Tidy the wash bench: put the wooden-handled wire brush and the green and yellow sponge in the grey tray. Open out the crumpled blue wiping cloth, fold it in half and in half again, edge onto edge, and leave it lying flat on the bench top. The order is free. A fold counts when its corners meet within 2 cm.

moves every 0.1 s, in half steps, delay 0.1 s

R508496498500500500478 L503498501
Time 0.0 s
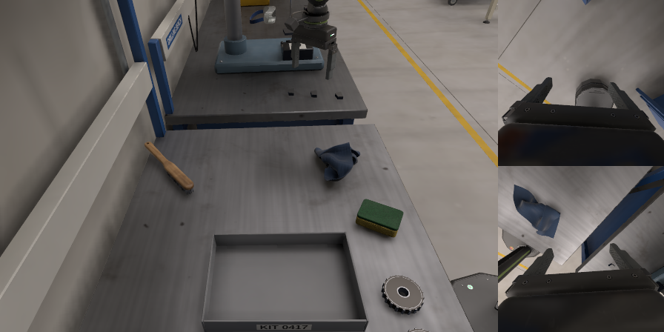C540 R540603473500600500432500573110e612528470 L646646222500600500432500573110e704594268

R504500486504494500500
R500508466510486501500
R496514447515480503500
R494518435520474503500
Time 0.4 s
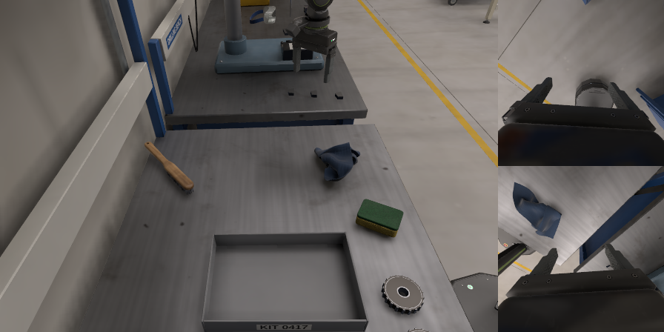C540 R540605468500600505427496568088e611530470 L646646223500600500432500573110e704594268

R493520429522472502500
R492518427522472502500
R495516428522472502500
R498514426522472502500
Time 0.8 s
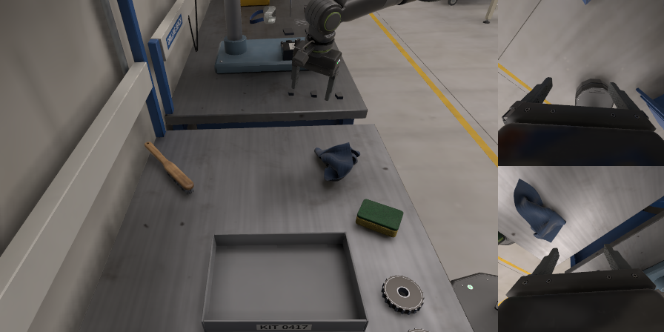C540 R537609452496598521414485549088e609544467 L646646222500600500432500573110e704594268

R502512424522472502500
R505510422522470502500
R510508422522470502500
R513508424523472504500
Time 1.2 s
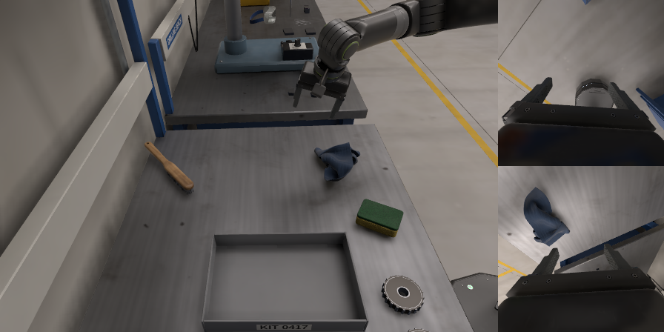C540 R537612435488593535406478525088e605561458 L646646222500600500432500573110e704594268

R515506428521472505500
R519504430519470506500
R520502437515470508500
R519502444511470512500
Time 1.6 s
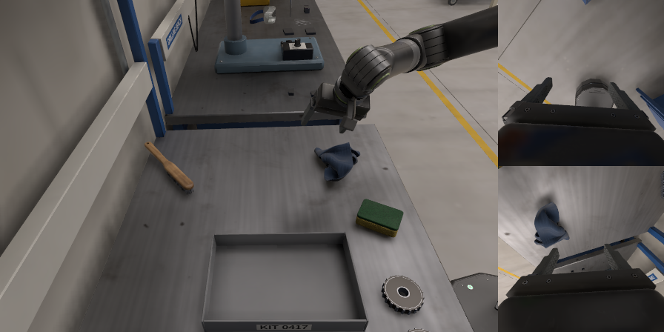C540 R540614418475586545404472500088e605578446 L646646222500600500432500573110e704594268

R520500446510468515500
R524500448512468514500
R525498450513470511500
R527498449516472512500
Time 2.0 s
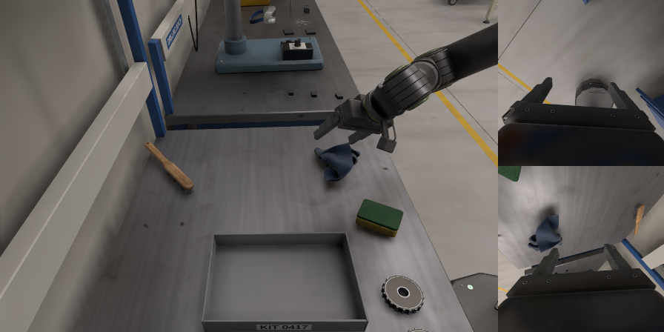C540 R544614406456579543410464474088e610590440 L646646223500600500432500573110e704594268

R531498449520472512500
R536498453523474508500
R541496455528478505500
R546496455530480502500
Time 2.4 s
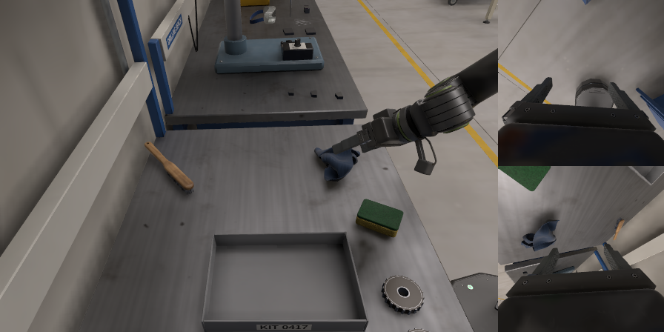C540 R551614395442568544421464451088e619604429 L646646222500600500432500573110e704594268

R553496455530484497500
R559494454533488493500
R562494455532486492500
R563496457528482494500
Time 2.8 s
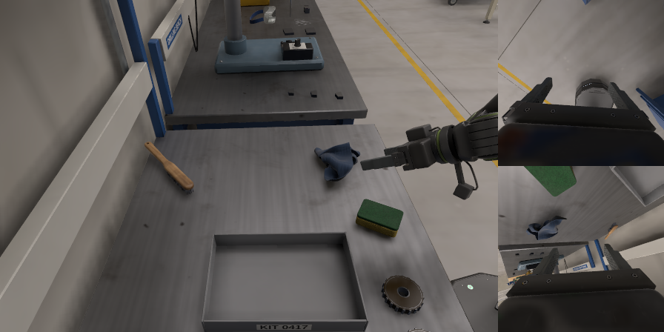C540 R563613384438559552427480435088e634616409 L646646222500600500432500573110e704594268

R561496462525478496500
R558494464524474498500
R547496470520476503500 L504498503
R536496478515482503500
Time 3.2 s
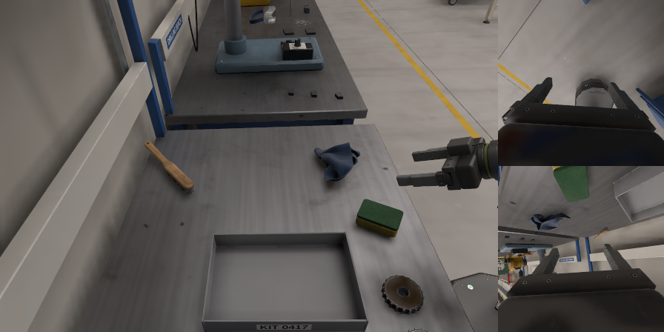C540 R576613376430551551440496420088e657622393 L647646222500600500432500573110e704594268

R523498488510490501500
R509500495503496501500
hold
hold
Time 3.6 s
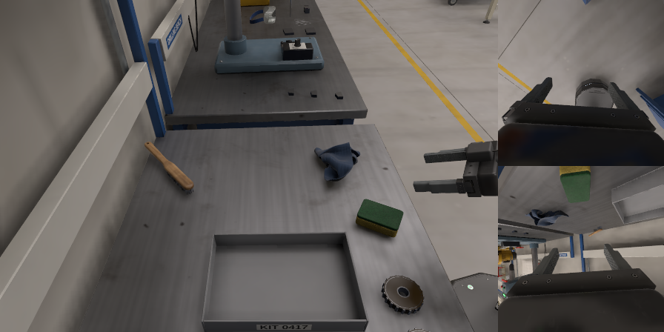C540 R580612373426547548445500416088e670622388 L647646222500600500432500573110e704594268

hold
hold
hold
R504498503
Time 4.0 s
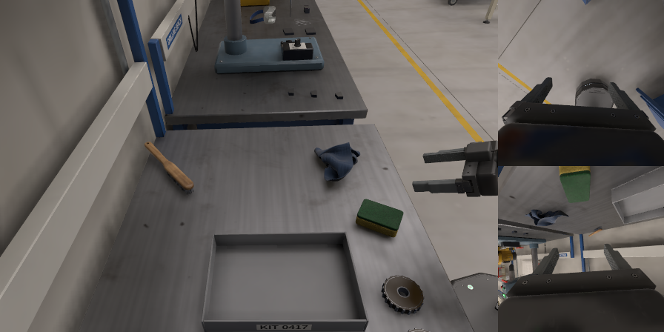C540 R580612373426547548445500416088e670622388 L647646222500600500432500573110e704594268

hold
hold
hold
R502504504 L501502502
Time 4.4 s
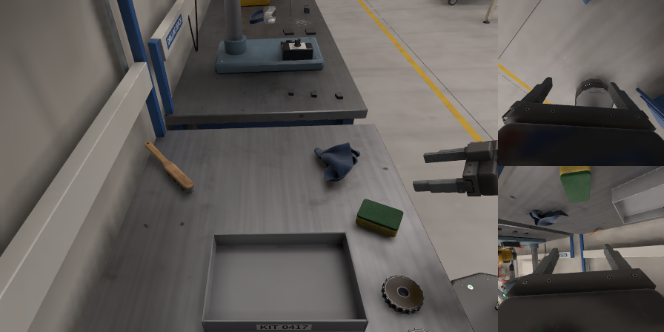C540 R580612373426547548445500416088e670622388 L647646222500600500432500573110e704594268

R502514504e493516499 L501512502e496510497
R501528502e492532498 L502526504e496528497
R500540500e493540499 L504540503e496536497
R500550500e498540501 L501550502e495534498
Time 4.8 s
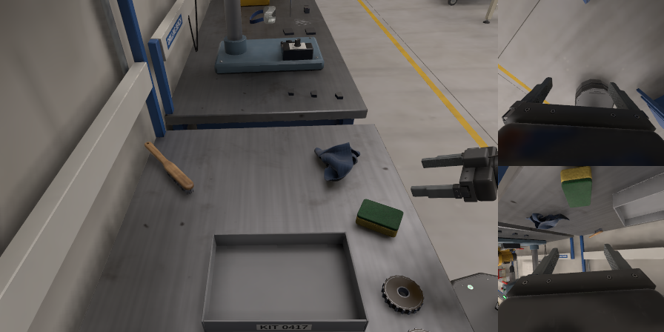C540 R580617373426547548445500416088e670626388 L647651222500600500432500573110e704598268

R503548501e499540503 L501548502e495536498
R504540503e496540500 L501538502e496536497
R502536504e493540499 L503534501e496536497
R501538502e493540499 L503538501e496536497
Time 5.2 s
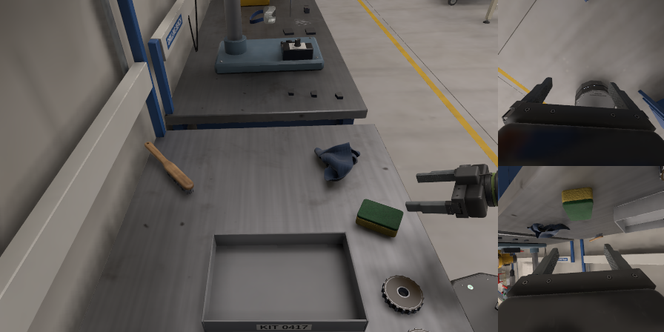C540 R580628373426547548445500416088e671635388 L647662222500600500432500573110e704607268

R501540502e495540498 L501540502e496536497
R501540502e495540498 L501538502e496536497
R501538502e495540498 L501536502e496536497
R503536501e494540497 L502536504e496536497
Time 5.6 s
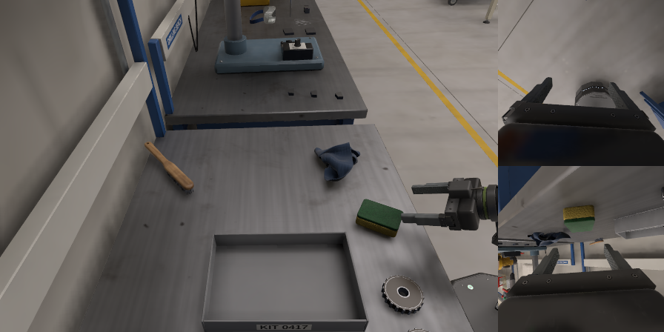C540 R580637373426547548445500416088e671644388 L647671222500600500432500573110e704616268

R503528501e490540494 L502528504e496536497
R501516502e490528494 L501516502e496524497
hold
R501500502
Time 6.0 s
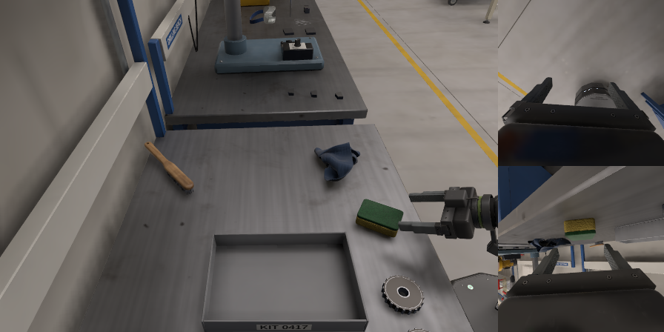C540 R580642373426547548445500416088e670652388 L647676222500600500432500573110e704624268

L504498503
hold
hold
R492516507500498500500
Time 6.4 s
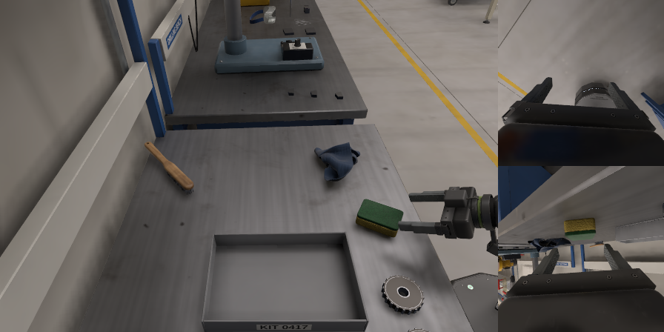C540 R580642373426547548445500416088e670652388 L647676222500600500432500573110e704624268

R484532513500496500500
R482540517500496500500
R481540515500496500500
R482536512500496500500
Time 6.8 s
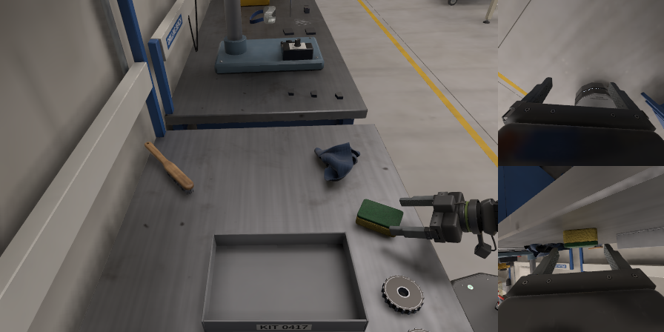C540 R576649376425547547447500415088e668653394 L647676222500600500432500573110e704624268

R487528509499496498500
R494514506
R499504503
R501500502
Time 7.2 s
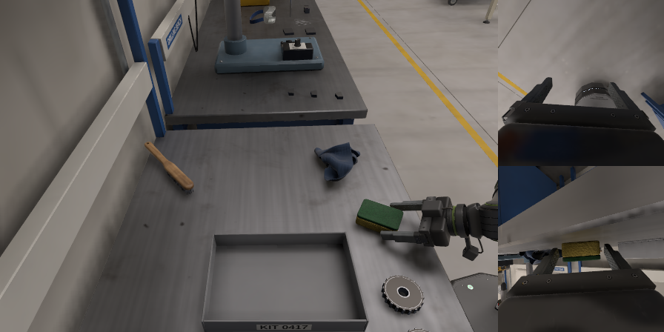C540 R574654377424547545449500414088e666653399 L647676222500600500432500573110e704624268

R501500502500500500460
R501498502500500500460
R503498501500500500460
hold
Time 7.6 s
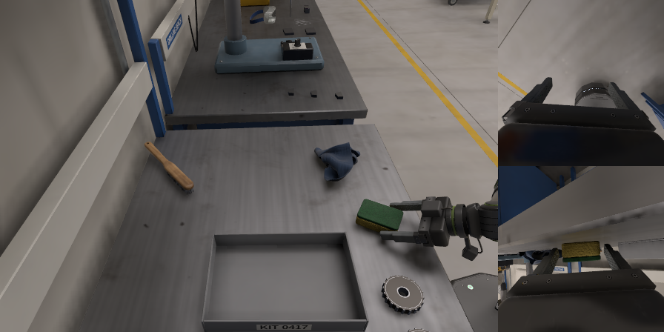C540 R573655377424548545449500414086e666653399 L647676222500600500432500573110e704624268

R503498501501500502469
hold
R501500502
hold
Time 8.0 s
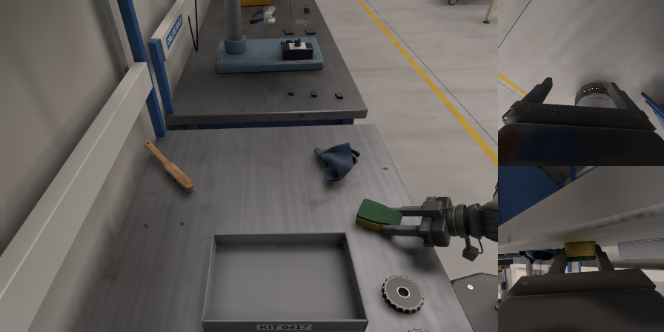C540 R574654377424547545449500414049e666653399 L647676222500600500432500573110e704624268

hold
hold
hold
hold
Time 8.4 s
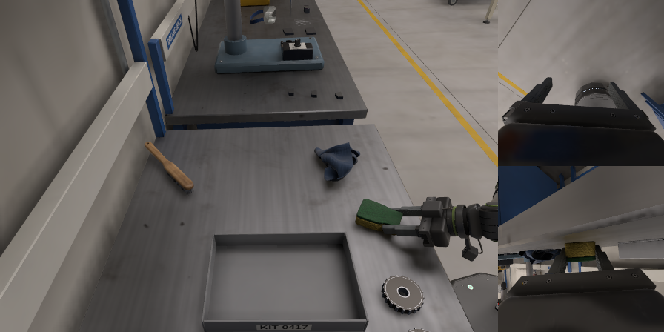C540 R574655377424547545449500414049e666653399 L647676222500600500432500573110e704624268

R499466503
R491432505
R464426513499496498500
R436436524499492498500
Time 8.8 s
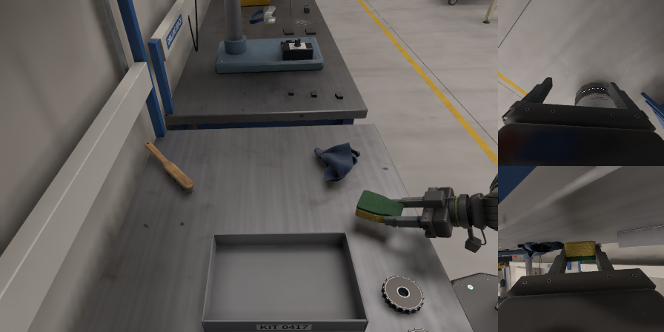C540 R572645378424547545449500414048e662653399 L647676222500600500432500573110e704624268

R417444532499492498500
R412452534499490498500
R409456534499490498500
R411456533499490498500
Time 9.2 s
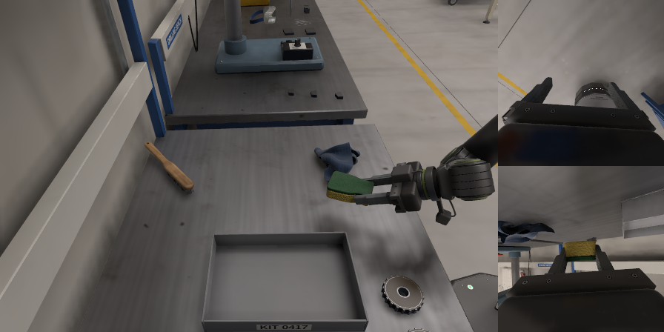C540 R553634384422548539456501410048e634646413 L646676222500600500432500573110e704624268

R411456533499488498500
R411456533499488498500
R411456533497488499500
R410458531497488499500
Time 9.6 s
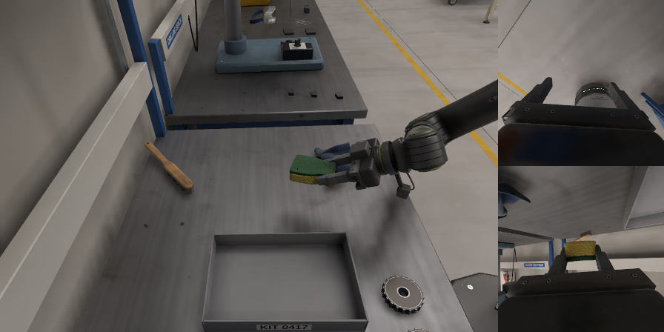C540 R532625391419550532463501407048e613629429 L647676222500600500432500573110e704624268

R410458531500488500500
R410458531500486500500
R410458531499486498500
R411460533499486498500
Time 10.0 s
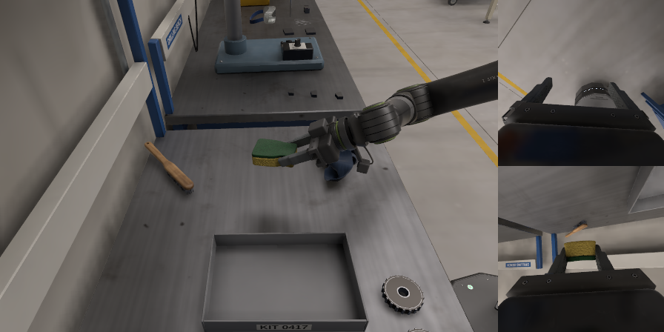C540 R510616399417551524472501404048e602612438 L647676222500600500432500573110e704624268

R410460531499486498500
R410460531500488500500
R410462531500488500500
R412466530499486498500
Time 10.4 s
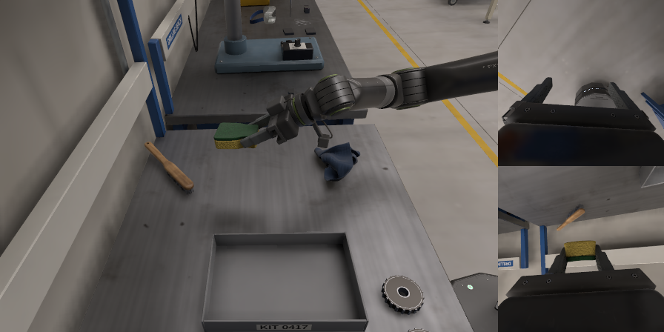C540 R489607406417553516481500402048e595600437 L647676222500600500432500573110e704624268

R412468530500490500500
R413474529501494502500
R427484521
R444490515503496501500
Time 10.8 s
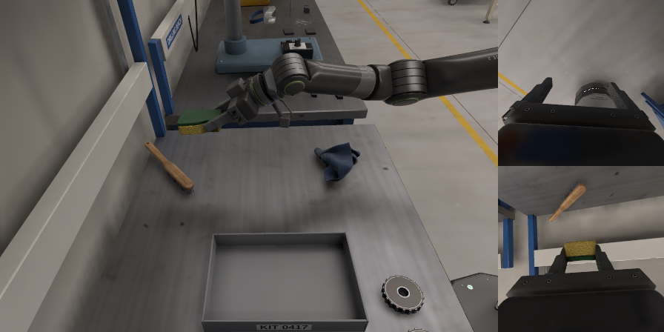C540 R469601413416553511487499401048e586589425 L647676222500600500432500573110e704624268

R472494506
R496498497
hold
hold
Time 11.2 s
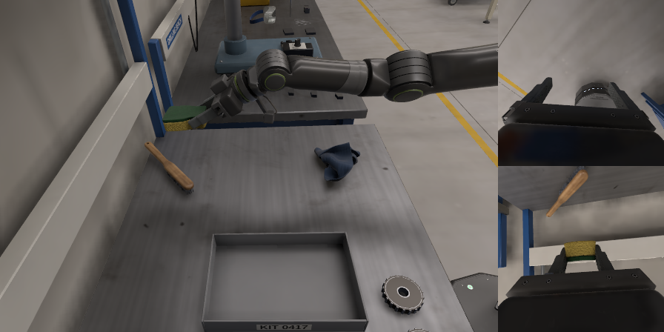C540 R462600415416553510488500401048e582580415 L647676222500600500432500573110e705625268

R508498498500500500500
hold
R506500499 L503500501
R506508499e497504486 L503508501e494504497
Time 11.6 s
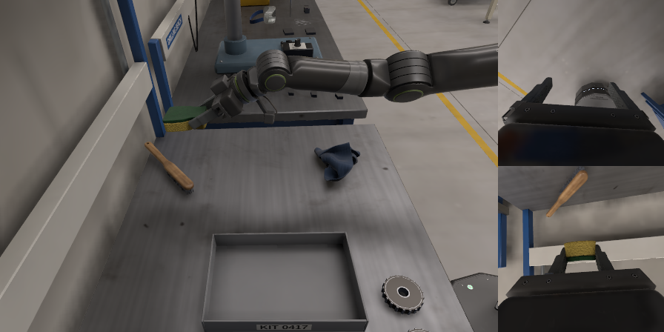C540 R462600415416553510488500401048e582580415 L647676222500600500432500573110e705625268

R506518499e496518489 L503520501e494516497
R506532499e496530489 L503532501e494528497
R506540499e497536490 L503542501e495534498
R507550501e499542489 L503552501e495536498
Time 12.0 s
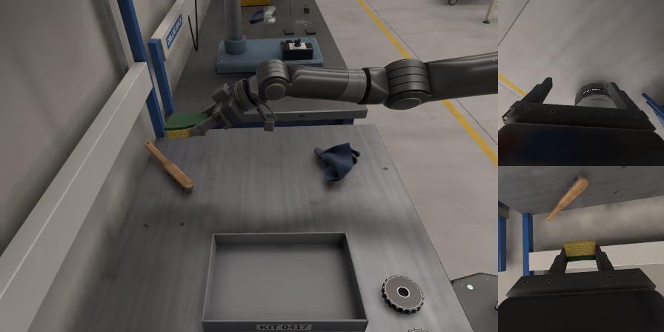C540 R462606415416553510488500401048e582585415 L646682222500600500432500573110e704629268

R507548501e499540489 L503550501e495536498
R507540501e497538490 L503540501e495536498
R506534499e497536490 L503536501e495536498
R507538501e497536490 L504540500e495536498
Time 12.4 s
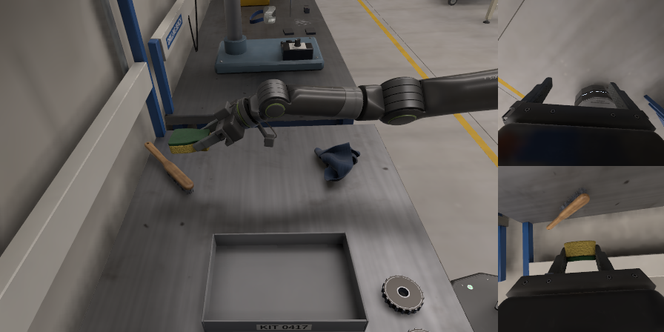C540 R462617415416553510488500401048e582595415 L646693223500600500432500573110e704639268

R507536501e497536490 L504538500e495534498
R506538499e497536490 L503540501e495534498
R506536499e497536490 L503538501e494534497
R507536501e497536490 L503538501e495534498
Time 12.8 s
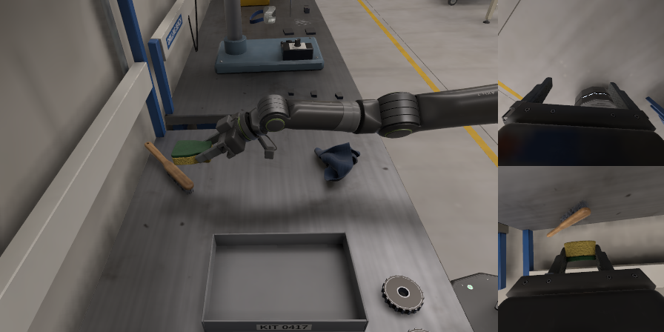C540 R462627415416553510488500401048e582604415 L647702222500600500432500573110e704648268

R507534501e498534492 L502536499e495534498
R507536501e497536490 L503538501e495534498
R506534499e497534490 L503538501e495534498
R506528499e497532490 L503530501e496534497
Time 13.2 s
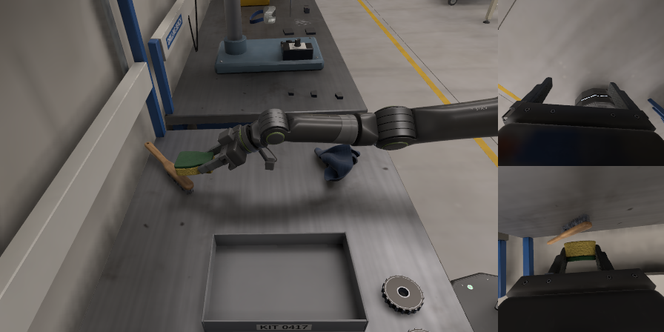C540 R462635415416553510488500401048e582613415 L647711222500600500432500573110e704657268

R507516501e497524490 L503518501e495526496
R507504501
hold
hold
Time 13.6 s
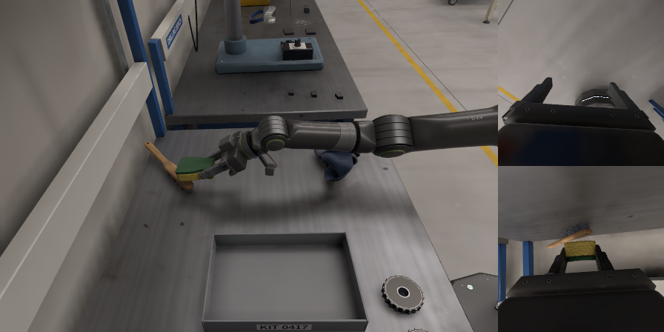C540 R462639414416553510488500401048e582619415 L646715222500600500432500573110e704663268

hold
hold
R507512501500500500490
R507526501499500503490
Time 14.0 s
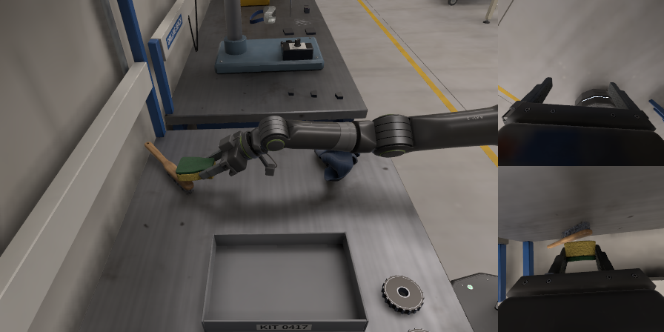C540 R462639415416553510488500401048e582619415 L647715222500600500432500573110e704663268

R506526499499500503490
R506520499
R507516501
R507514501501500502494
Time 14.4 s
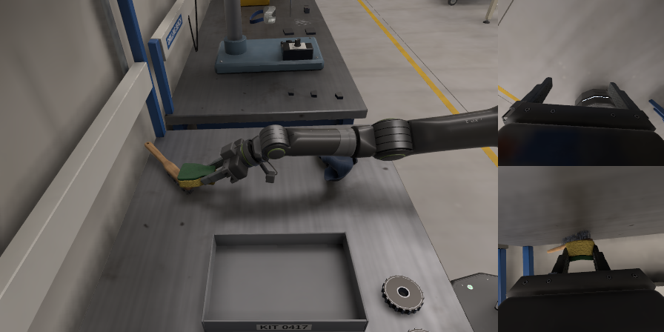C540 R463645414416553510488500401040e582622415 L646715222500600500432500573110e704663268

R505508502
hold
hold
hold
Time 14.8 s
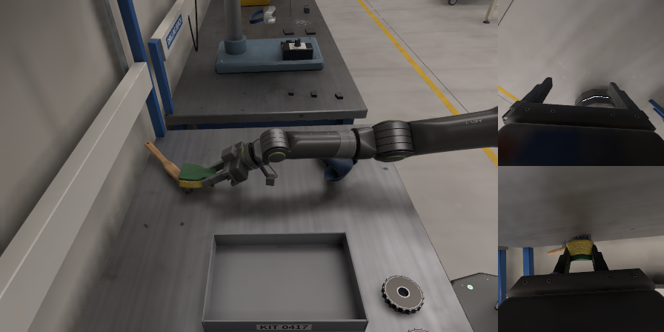C540 R462647415415552510488500401036e583623415 L647715222500600500432500573110e704663268

hold
hold
hold
hold
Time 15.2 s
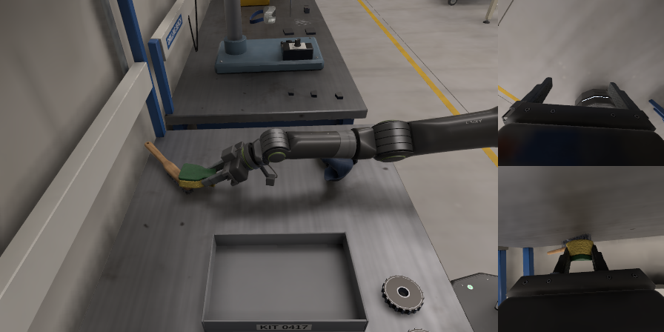C540 R463647415415552510488500401036e583623415 L647715222500600500432500573110e704663268

R508496498
R510494497
hold
R505496502
